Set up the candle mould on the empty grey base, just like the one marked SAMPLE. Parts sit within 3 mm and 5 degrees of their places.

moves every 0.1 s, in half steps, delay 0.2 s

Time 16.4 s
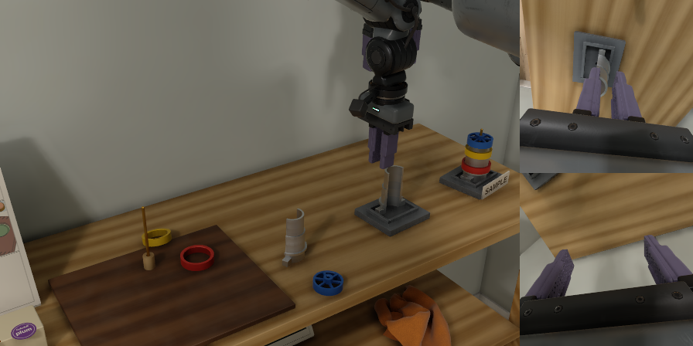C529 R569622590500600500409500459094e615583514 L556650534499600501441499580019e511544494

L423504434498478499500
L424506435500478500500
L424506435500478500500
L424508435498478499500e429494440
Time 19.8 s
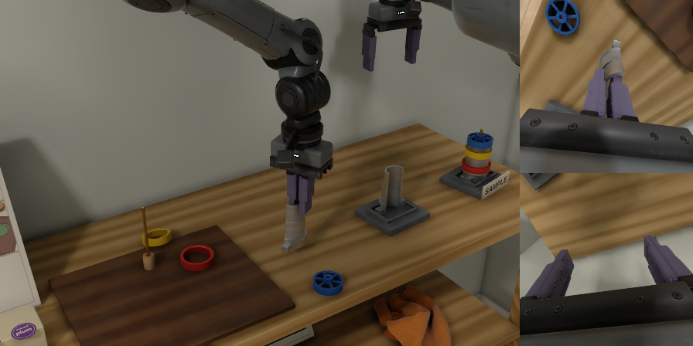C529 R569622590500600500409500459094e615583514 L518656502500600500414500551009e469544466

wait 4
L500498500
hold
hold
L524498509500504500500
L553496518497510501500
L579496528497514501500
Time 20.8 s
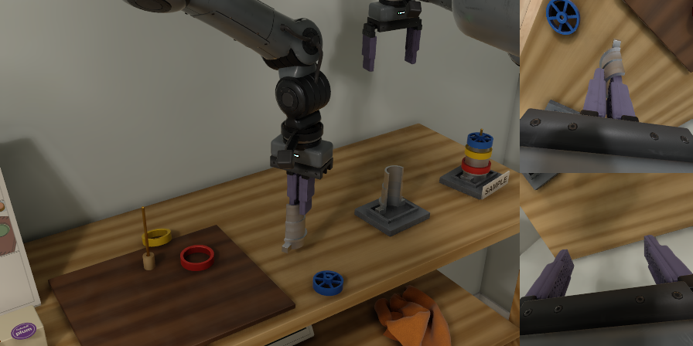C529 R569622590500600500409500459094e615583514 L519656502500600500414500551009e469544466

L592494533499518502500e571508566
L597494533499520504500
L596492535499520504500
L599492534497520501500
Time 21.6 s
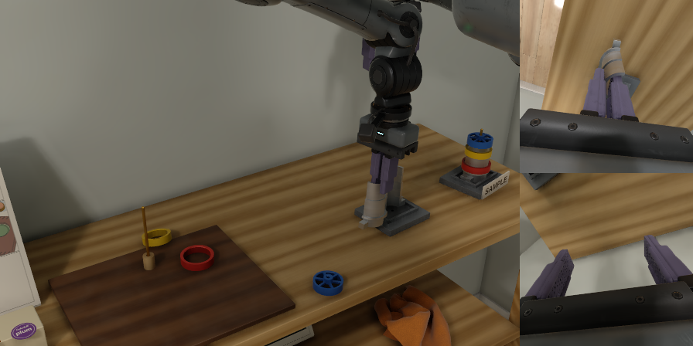C529 R569622590500600500409500459094e615583514 L558654516497600497431500572009e501548489

L552510554497514501500e585502518
L517510550500508500500
L490512537
L478510530
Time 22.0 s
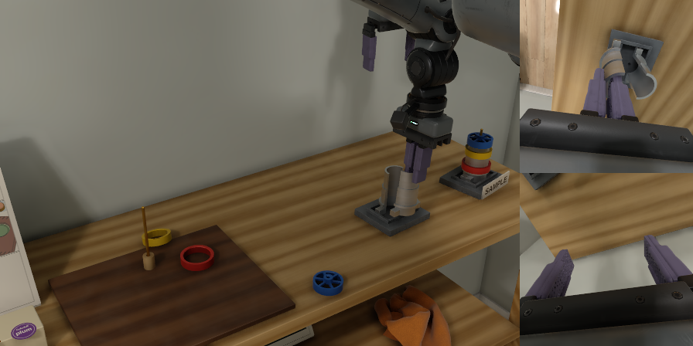C529 R569622590500600500409500459094e615583514 L573655527495600496440500580009e522548495

L482508523
L491504513
hold
L500498500
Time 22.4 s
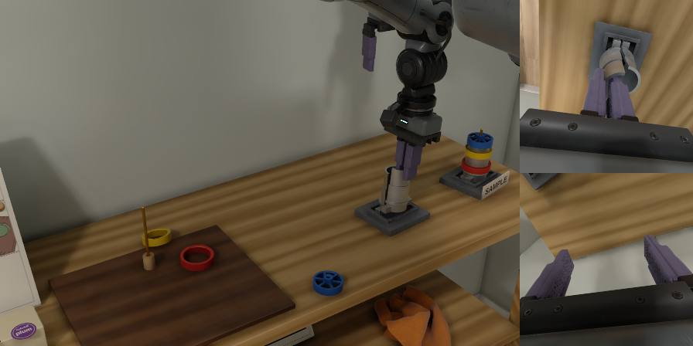C529 R569622590500600500409500459094e615583514 L570657533495600496441500580009e525549495

hold
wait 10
L499504502499502502500
L499508504
L501508503
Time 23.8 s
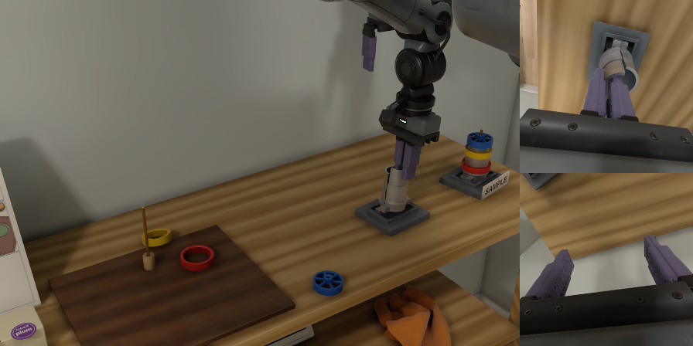C529 R569622590500600500409500459094e615583514 L569657533495600496441500581009e525549495

L501506503
L501506503503500499500
L500504500
L496504499504500495500
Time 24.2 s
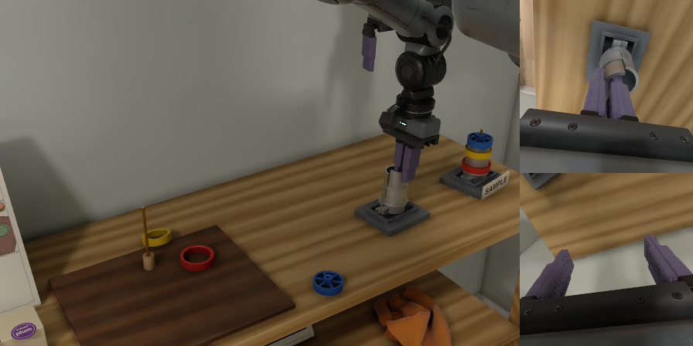C529 R569622590500600500409500459094e615583514 L570659534495600496441500581009e527550495

L494504498505500491500
L494504498
L498502499501500496500
L500502500
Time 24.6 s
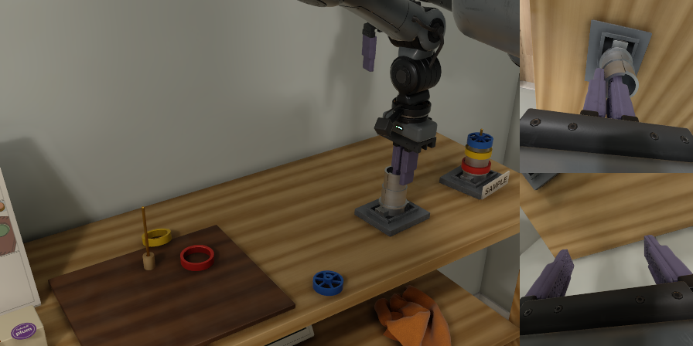C529 R569622590500600500409500459094e615583514 L569660533499600499441500581009e522550494

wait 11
L500502500500500500514
L500502500500500500510
hold
hold
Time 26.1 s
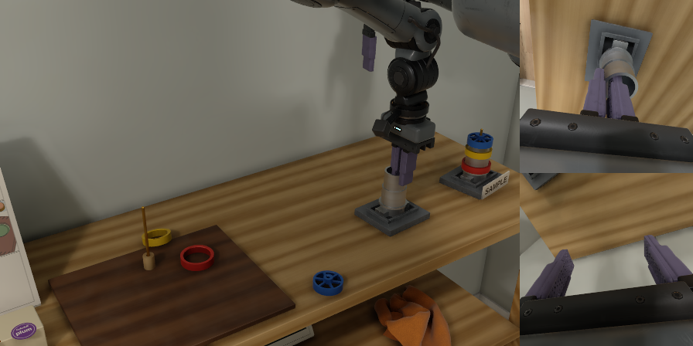C529 R569622590500600500409500459094e615583514 L569660533500600500441500581009e520551494

hold
hold
L500486500
L500462500
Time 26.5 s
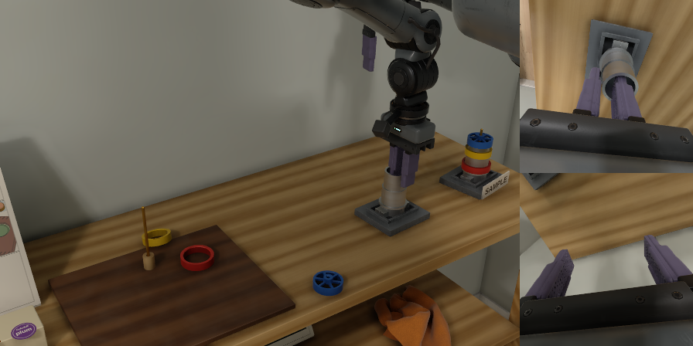C529 R569622590500600500409500459094e615583514 L569660533500600500441500581019e521551494

L479454494500498500500
L443468480500496500500
L418490468500494500540e417482481
L409506465500492500540
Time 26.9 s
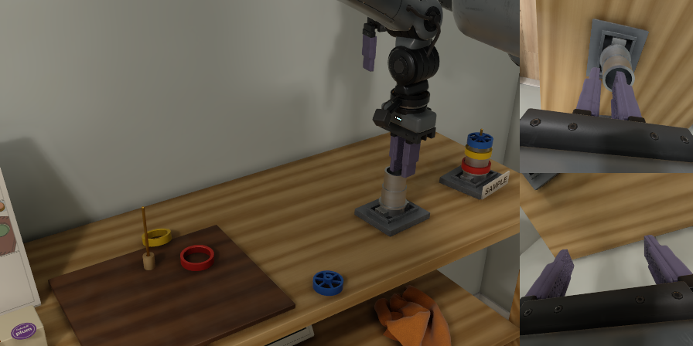C529 R569622590500600500409500459094e615583514 L567654532500600500441500581019e516547494

L407514464500492500540
L407518464500494500540
L407518464500494500540
L407518464498492499534e433494457
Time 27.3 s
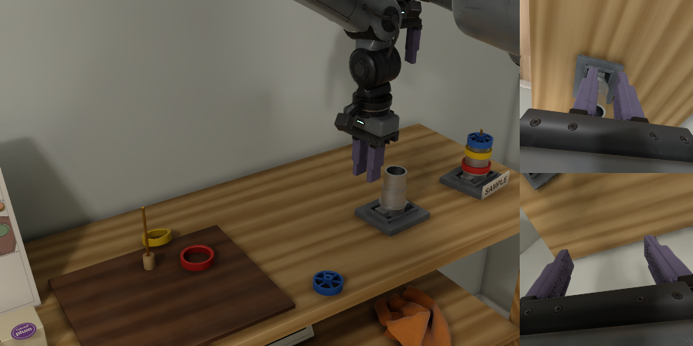C529 R569622590500600500409500459094e615583514 L548654525500600501437499577031e497545488

L407518464498492499500e439492457
L408518467500492500500e443494454
L407518464500492500500e444494451
L407518464500494500500
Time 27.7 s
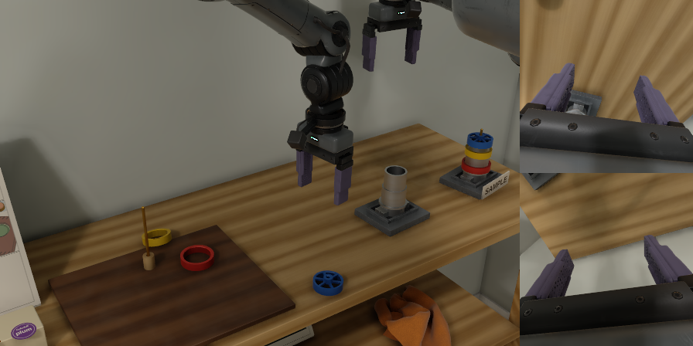C529 R569622590500600500409500459094e615583514 L527658518500600500432500574080e482544479

L407518464500494500500
L409518465500492500500
L406518466500492500500
L406518466500492500500e467492453
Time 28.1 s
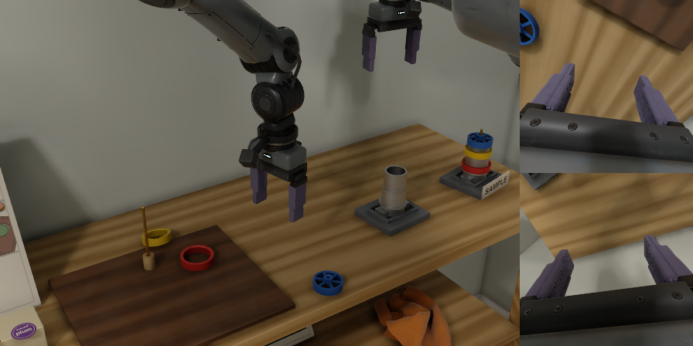C529 R569622590500600500409500459094e615583514 L506662510500600500429500570080e470543467

L409518465500492500500e473490460
L410520467500494500500e476504452
L425524471500494500500e482518452
L447526477
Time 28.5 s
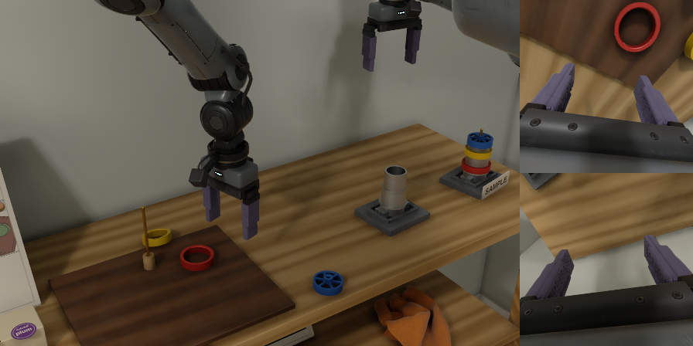C529 R569622590500600500409500459094e615583514 L485666502500600500424500565080e462542457

L472520489
L488508498
hold
hold
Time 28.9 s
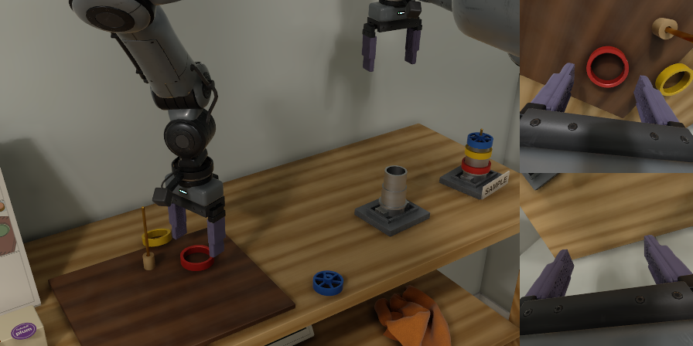C529 R569622590500600500409500459094e615583514 L473671497500600500423500563080e460545450

hold
L501516498
L501532498
L503536497
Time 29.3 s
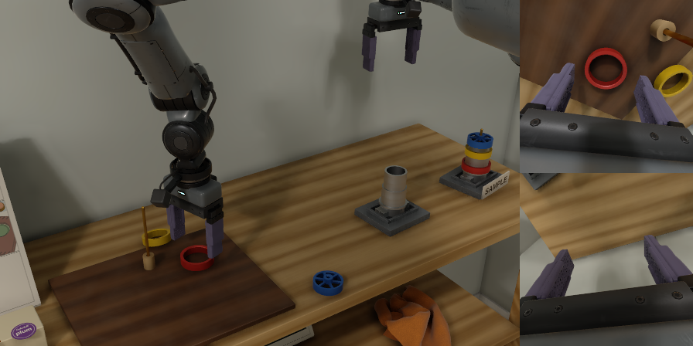C529 R569622590500600500409500459094e615583514 L472671498500600500423500563080e460545450

L500528500
L500516500
hold
hold
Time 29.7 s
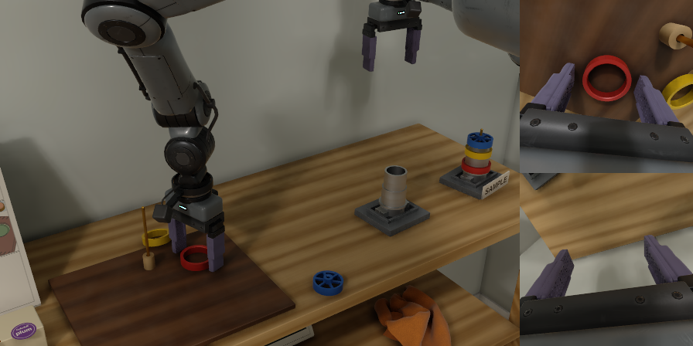C529 R569622590500600500409500459094e615583514 L472678497500600500423500563080e463550452

L500500500500498500472
hold
hold
hold
hold
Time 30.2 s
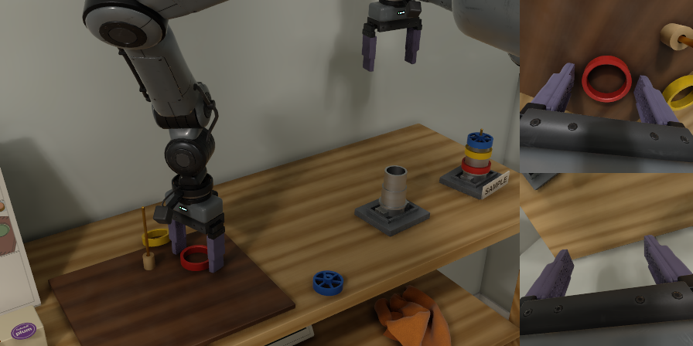C529 R569622590500600500409500459094e615583514 L472678497500600500422500563080e463550452

hold
hold
hold
L500496500
L500478500
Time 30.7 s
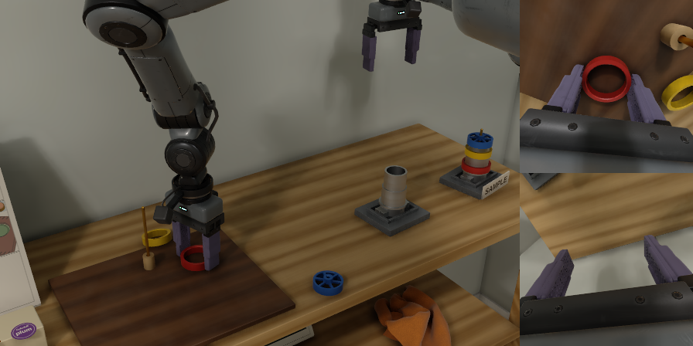C529 R569622590500600500409500459094e615583514 L472678497500600500422500563058e463550452

L498460499
L497456501
L500462500
L502476501
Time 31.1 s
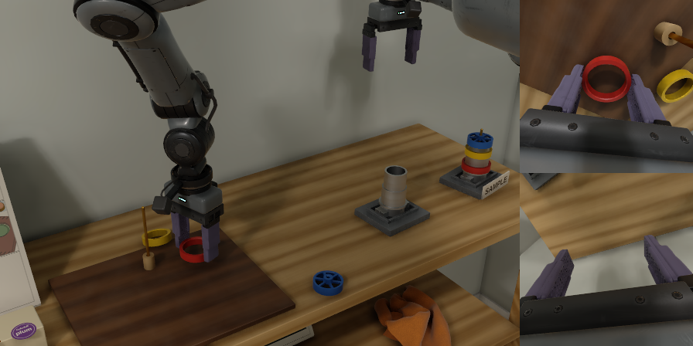C529 R569622590500600500409500459094e615583514 L472672497500600500422500563058e461547450

hold
hold
hold
L524496511e505496515
L552490522e511494528
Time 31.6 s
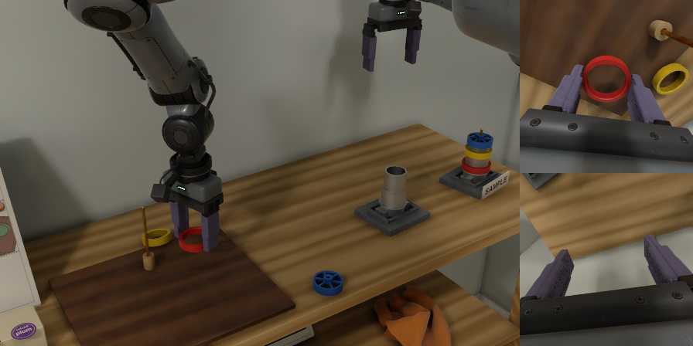C529 R569622590500600500409500459094e615583514 L472668497500600500422500563058e459544448

L575484533
L589482536
L596480539
L598480542
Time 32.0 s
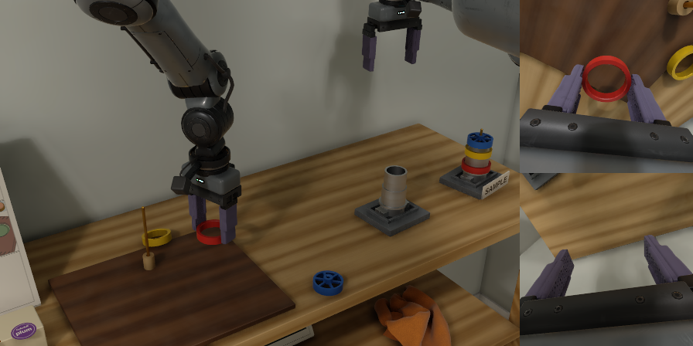C529 R569622590500600500409500459094e615583514 L482666501500600500422500563058e461544453

L598480542e540506556
L598482542e546504558
L596480541e549506555
L594480540e553506552
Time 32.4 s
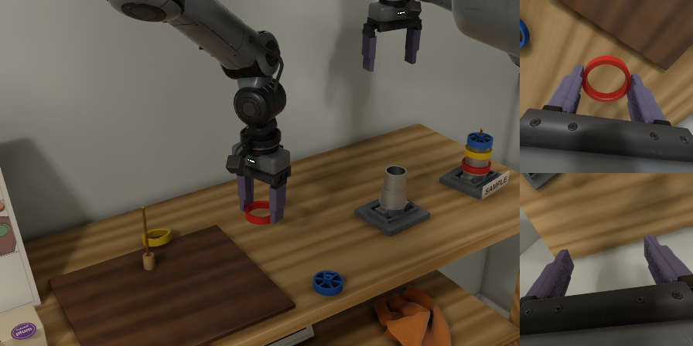C529 R569622590500600500409500459094e615583514 L504662510500600500422500563058e469546465

L596480541e557506552
L596480541e563506552
L596480539e567504549
L596480541e572502547
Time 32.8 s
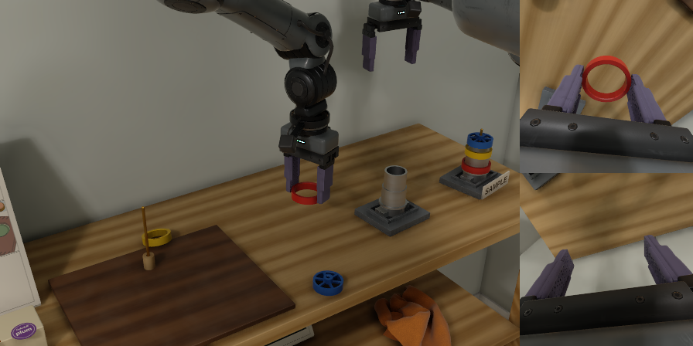C529 R569622590500600500409500459094e615583514 L525657519500600500422500563058e481547477

L598482542e579502545
L596482541e584498543
L596482541
L588488538
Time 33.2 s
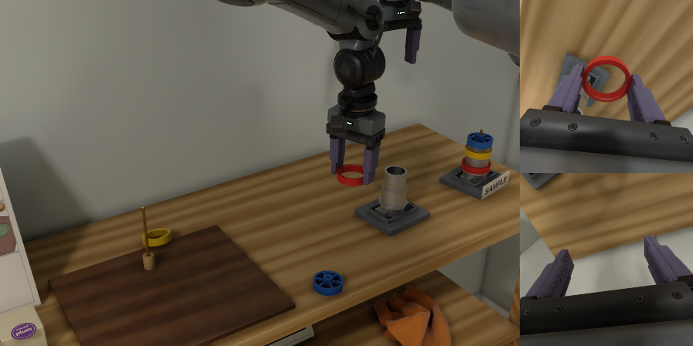C529 R569622590500600500409500459094e615583514 L547653528500600500422500563058e498548487

L561506526
L530522511
L507518503
hold
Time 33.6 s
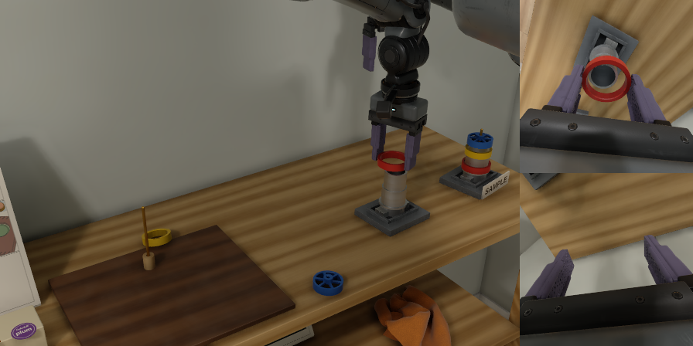C529 R569622590500600500409500459094e615583514 L565651536500600499422500563058e516549494

L499500502
hold
hold
L500508500
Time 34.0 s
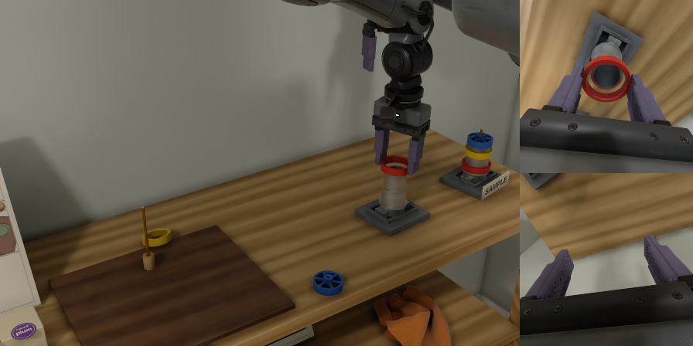C529 R569622590500600500409500459094e615583514 L566654536500600500422500563058e518550493

L499518502
L500528500
L500532500502502501500
L500530500
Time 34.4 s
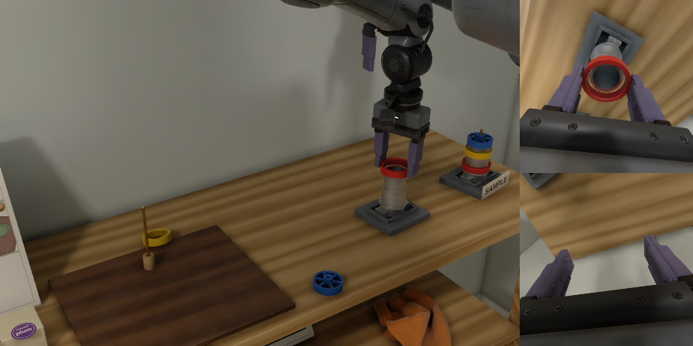C529 R569622590500600500409500459094e615583514 L566656536500600500422500563058e519551493

L499526502
L500520500
L501516498
L500522500
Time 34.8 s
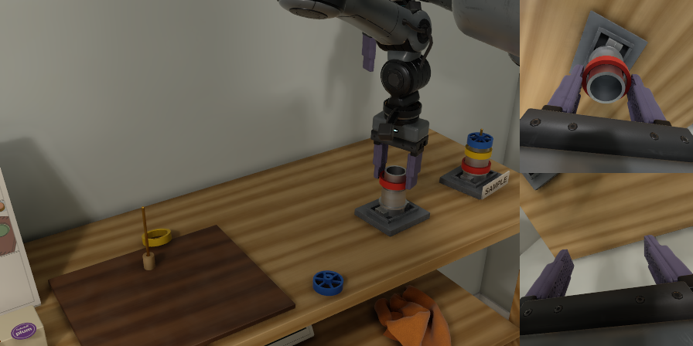C529 R569622590500600500409500459094e615583514 L566662537500600500423500563058e521555492

L500530500
L500530500
L499526502
L500518500
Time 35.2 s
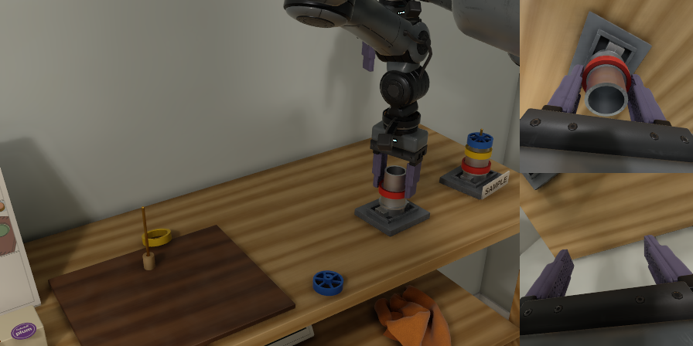C529 R569622590500600500409500459094e615583514 L566667536500600500423500563058e524558491

L500512500
hold
hold
L500502500
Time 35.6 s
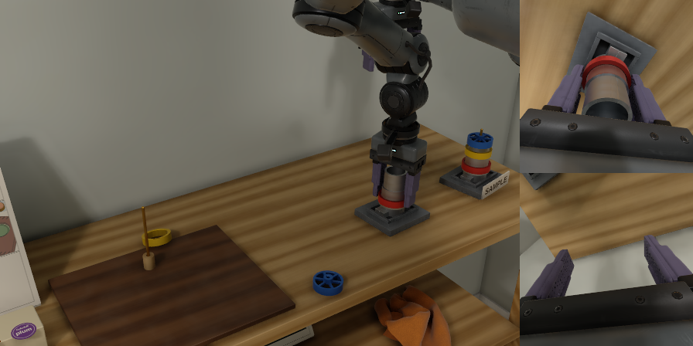C529 R569622590500600500409500459094e615583514 L566672536500600500423500563058e527560490

hold
L500502500500498500516
hold
hold
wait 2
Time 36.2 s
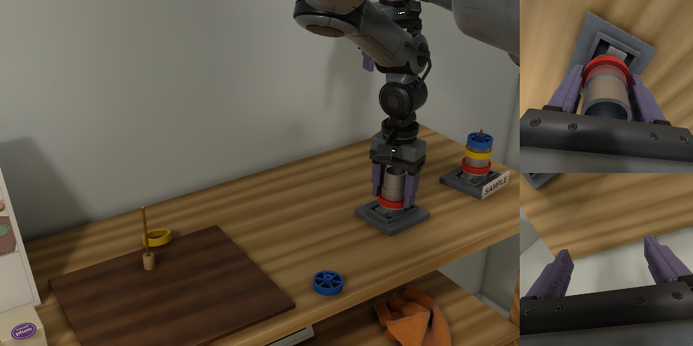C529 R569622590500600500409500459094e615583514 L566672537500600500422500563058e527560490

hold
L500494500
L500472500
L500446500e467466513
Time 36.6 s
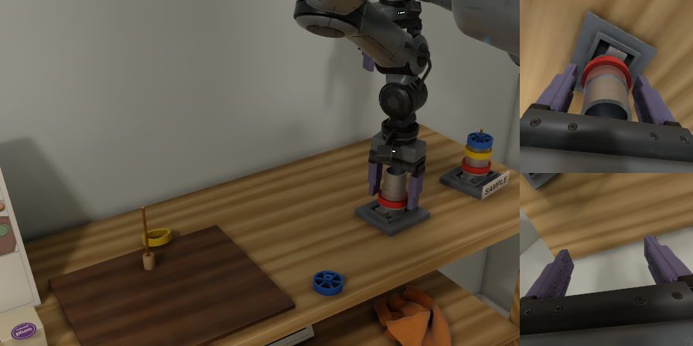C529 R569622590500600500409500459094e615583514 L566672537500600500422500563074e527560490

L497424501e459454517
L496418500500502500500e456454513
L476430495498512499500e448458506
L453450488496524499500e441462499
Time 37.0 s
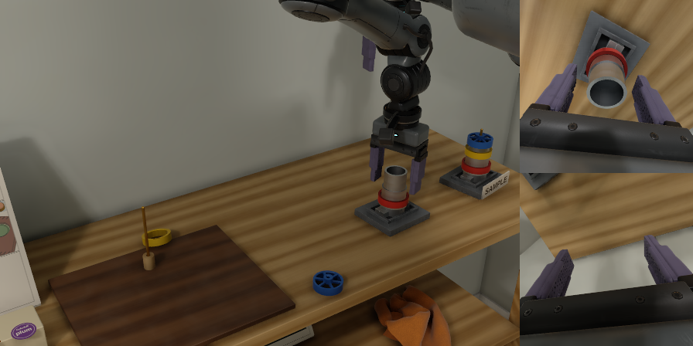C529 R569622590500600500409500459094e615583514 L566661536500600501422500563074e521554492

L433472485496532499500e433468489
L427490485497536497500e437474486
L422498485495538496500
L422500485495538496500
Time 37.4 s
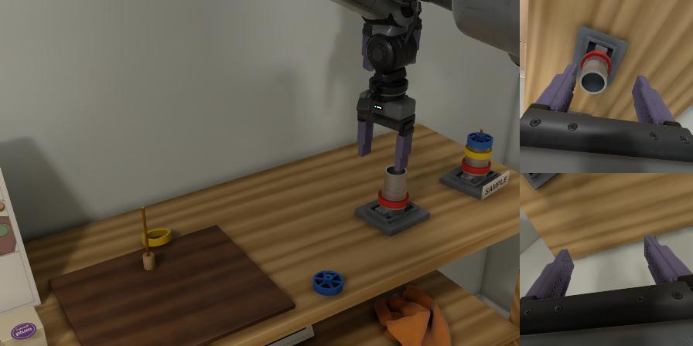C529 R569622590500600500409500459094e615583514 L557649535501600499433501574074e508546492

L422500485497538497500
L423500483497538497500
L422500485497536497500
L423500483497536497500
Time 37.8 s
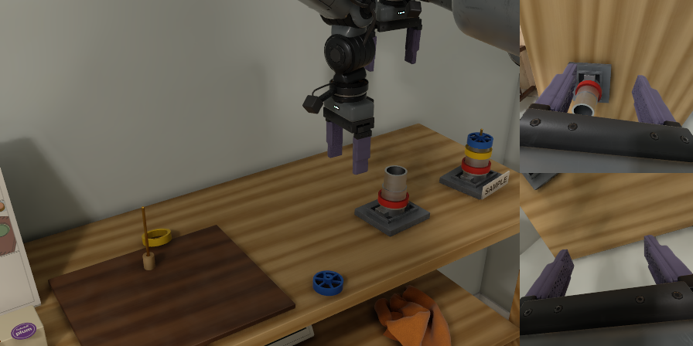C529 R569622590500600500409500459094e615583514 L540649531503600496458505591074e495541488

L423500483498538495500
L422500485498538495500e462474477
L422500485500536496500e467474481
L422498485500536496500
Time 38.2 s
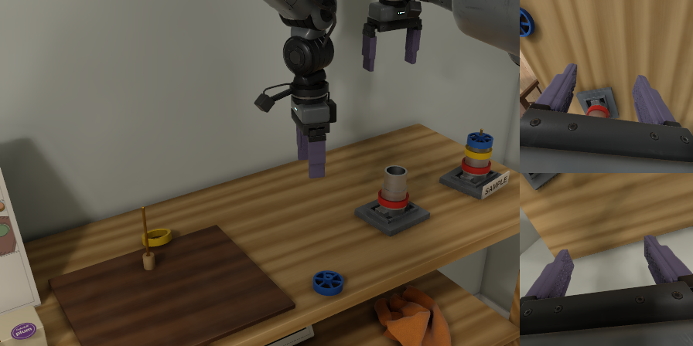C529 R569622590500600500409500459094e615583514 L522649528504600493486508599074e485537483

L422500485498536495500
L423500483498538495500
L425500484498538493500e474494477
L422500485498536493500e474508473
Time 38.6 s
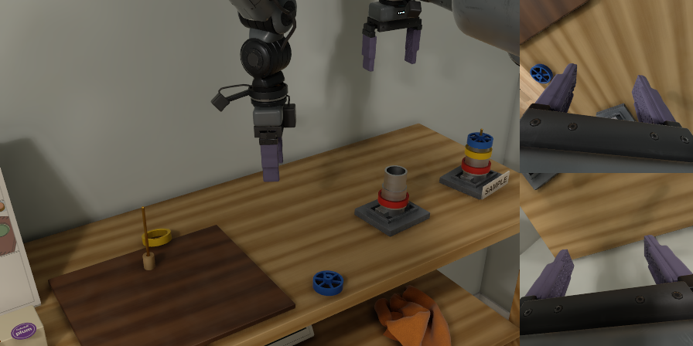C529 R569622590500600500409500459094e615583514 L505649525506599490514509599074e478532479

L423500483500536496500e475510471
L423500483500538494500e479508477
L422500485498538493500e486506480
L422500485498536493500e491508484
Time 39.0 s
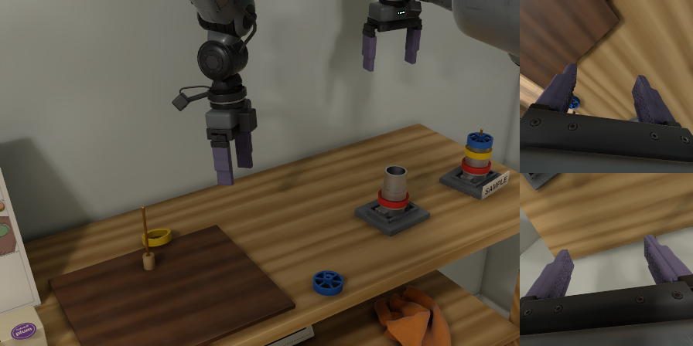C529 R569622590500600500409500459094e615583514 L488649521507599488542508590074e472532473

L424500486500536494500e492508486
L425500484500538494500e496508494
L423502483501538492500e500514500
L426506487501534492500e507522503
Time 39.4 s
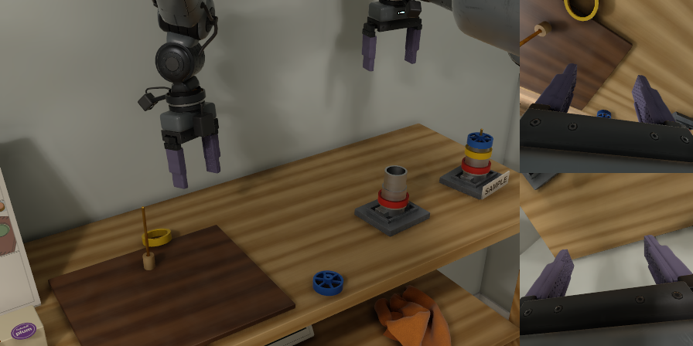C529 R569622590500600500409500459094e615583514 L470649518509598485566505575074e470534470

L440514488500528494500e515528510
L462518492500520496500e520526514
L482512495e512516507
L494502500500504500500
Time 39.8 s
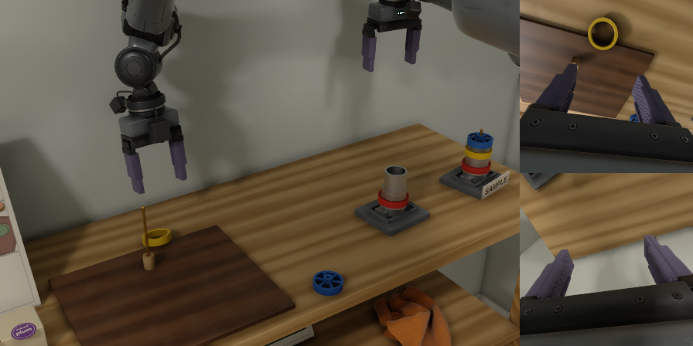C529 R569622590500600500409500459094e615583514 L455650515511598483583501555074e471539471

hold
hold
L500502500
R500510500e500510500 L500510500e500510500
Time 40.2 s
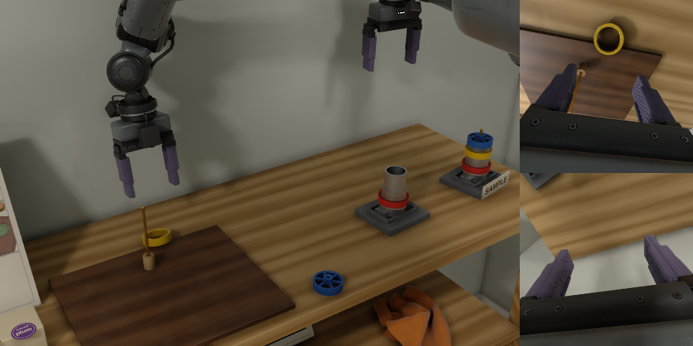C529 R569622590500600500409500459094e615583514 L452652514511598482586500551074e473541472

R500524500e500524500 L500524500e498524499
R501540498e500538500 L501540498e500538500
R500550500e501542498 L500550500e504548501
R500552500e503544499 L500552500e506552502
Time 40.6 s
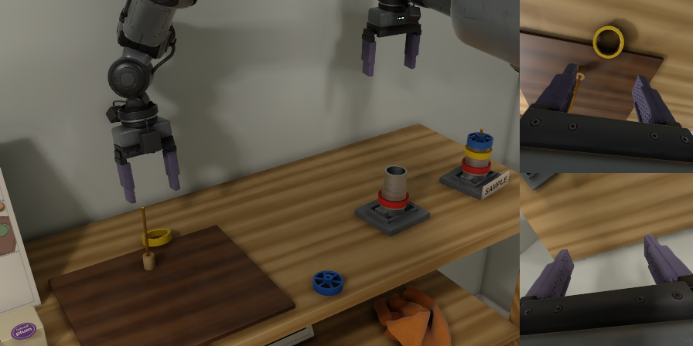C529 R569626590500600500409500459094e615585514 L452656514511598482586500551074e473543472

R500544500e503542499 L500544500e502544501
R500540500e500540500 L499538502e500538500
R500538500e500540500 L499538502e498538499
R500532500e497540501 L502532501e493532495
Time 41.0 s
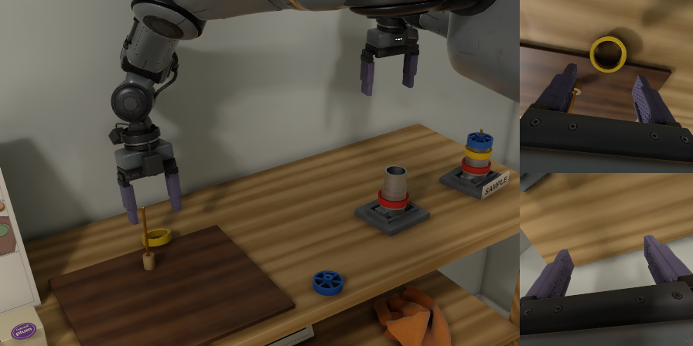C529 R569637590500600500409500459094e616595514 L452666514511598482586500551074e474554472

R500516500e497528501 L500516500e491518495
hold
hold
hold
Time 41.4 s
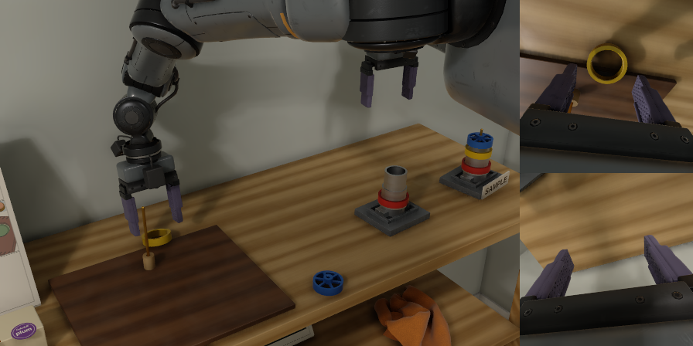C529 R569642590500600500409500459094e615603514 L452672514511598482586500551074e473561472

hold
L495518502496498500500
L492532505492500499500
L500534504
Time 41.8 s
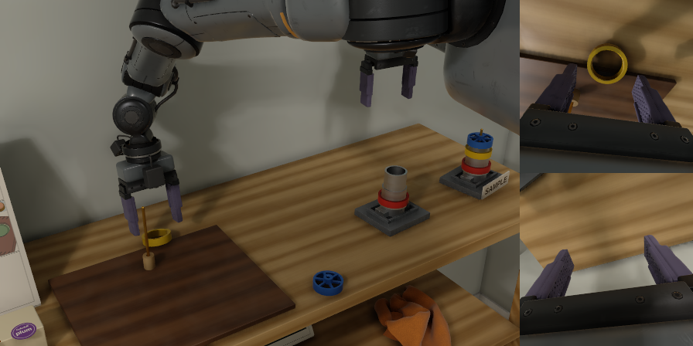C529 R569642590500600500409500459094e615603514 L452672514511598481586500551074e473561472

L504528501
L500516496
L501506498500500500500
hold
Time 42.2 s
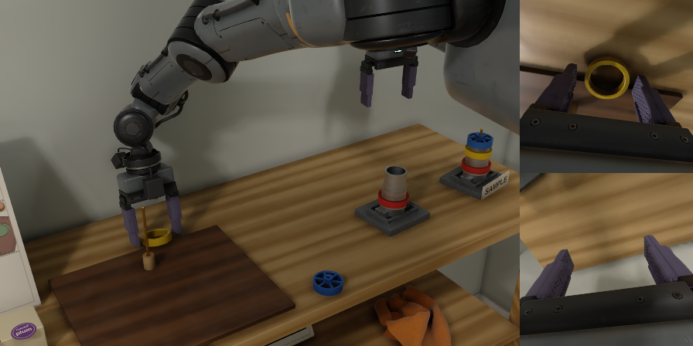C529 R569642590500600500409500459094e615603514 L452679514512597478586501551074e484571478

L500500500500500500473
L500500500
hold
hold
hold
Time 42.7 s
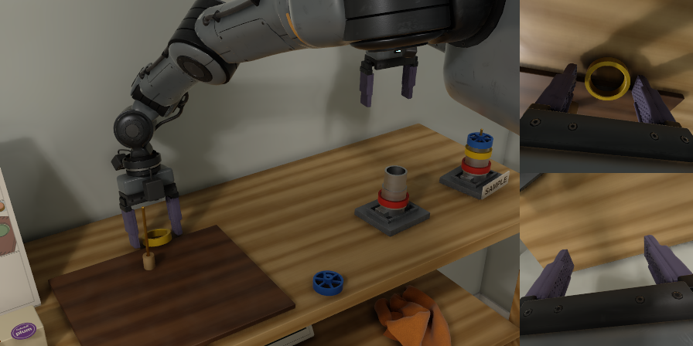C529 R569642590500600500409500459094e615603514 L452679514512597478586501551074e485572478

hold
L500498500
L498480499500500500493
L498460499
